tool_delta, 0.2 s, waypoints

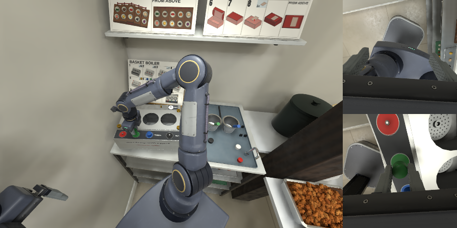R -209 581 396, -8 100 3, 23 -1 97, 27. L -311 386 -3, 0 100 0, 40 0 92, 110. Base. Head -47 48. Camera 768, 0 74 67, 100 0 0

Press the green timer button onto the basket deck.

R499500515500501500474 L499500500 B500500500
